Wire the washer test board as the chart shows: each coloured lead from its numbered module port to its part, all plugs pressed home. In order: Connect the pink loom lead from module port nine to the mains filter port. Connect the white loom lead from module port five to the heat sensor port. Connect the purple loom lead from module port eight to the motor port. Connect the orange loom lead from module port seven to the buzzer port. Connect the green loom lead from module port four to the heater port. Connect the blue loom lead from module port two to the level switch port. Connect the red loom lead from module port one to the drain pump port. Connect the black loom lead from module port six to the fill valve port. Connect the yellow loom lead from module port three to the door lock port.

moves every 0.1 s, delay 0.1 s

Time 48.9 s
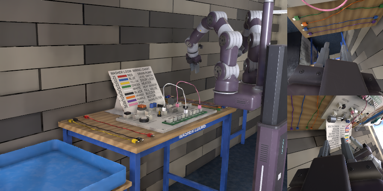C512 R625554776421559484505479402032e670471738 L587558758520585548444470577032e598478673

R491495514490528504500 L509502495502518521500
R489494518488531505500 L512503494503524526500
R489493519487530506500 L514502493503526527500
R489493519488528506500 L515502493503527526500
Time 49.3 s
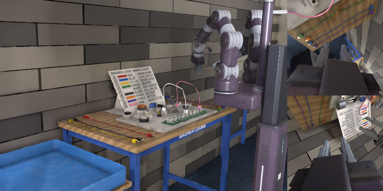C512 R622553783415552509468463413032e670470732 L590559756505588548479454586032e603476669

R488494519489525505500 L515502493503528524500
R488495518488523506500 L515501494503529523500
R487495517488521506500 L516501494504529522500
R487496517488520506500 L517502493504529520500
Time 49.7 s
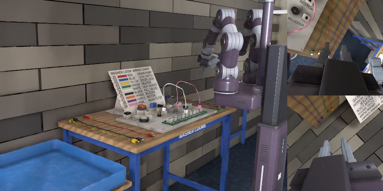C512 R616551793420549534441442444032e668470728 L598560753493583555541452578032e607475662

R486497516488519506500 L517502494505529519500
R486498515488518506500 L518503495506529518500
R486500514487518506500e492494510 L519505495505529516500e501498498
R485502513487517506500e494495509 L519505495505529514500e501494503
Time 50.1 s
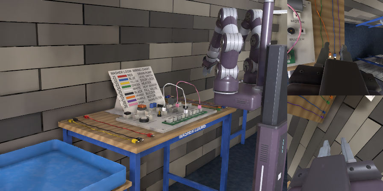C512 R611550799426549546435430470032e667470729 L605561751495577563578463551032e608474660

R484504514487517506500e491500510 L518506495505528513500
R485504515487517506500 L519508493504528511500
R485504514486516506500 L517509493504528510500
R485506513486516506500 L515511494503527509500
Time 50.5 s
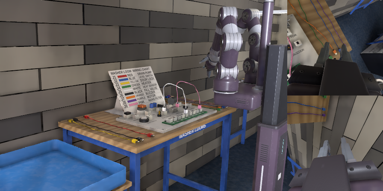C512 R605552806434553554439421503032e663469734 L613564749509572568597479509032e608473660

R486507512486517507500 L513513495502526508500
R487508512486517507500 L512514495502526506500
R487508511486517506500 L510517495502526504500
R486507509485517506500 L508518495502525503500
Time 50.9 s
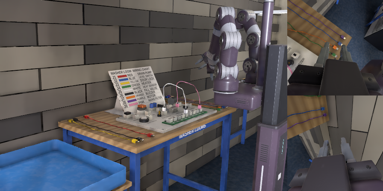C512 R599556813444559557455420539032e656471740 L620570746530572563593493464032e605474670

R484506507485517507500 L507518496501525502500
R484506506485517507500 L506518496501525502500
R485508508485517507500 L505518496502526501500
R486509509485517507500 L504517495502526500500
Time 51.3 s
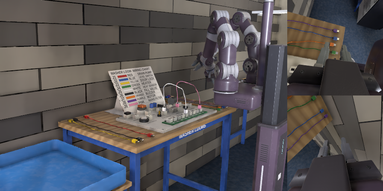C512 R592560817452567556477429566032e650474745 L623579744549572549572497431032e600479683

R489507507488514506500 L503513495501521499500
R492504505492510505500 L502510496501516500500
R494502503493509504500 L502508496501515500500
R494501502493508504540 L502508496501515500500
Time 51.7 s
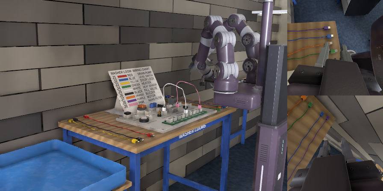C512 R587563820456573553498440580032e646476749 L624584743562571533548498412032e596484692

R495502501495506503540 L502511496502521500500
R498501500498502501540 L503514496502526500500
R500499499500500500518 L502511496501519500500
hold
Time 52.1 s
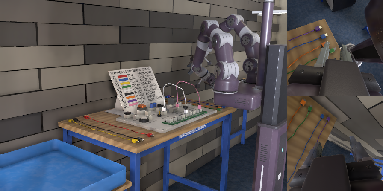C512 R586564821457575551505446584076e645477750 L624589742569570514521500402032e594490699

hold
hold
hold
hold
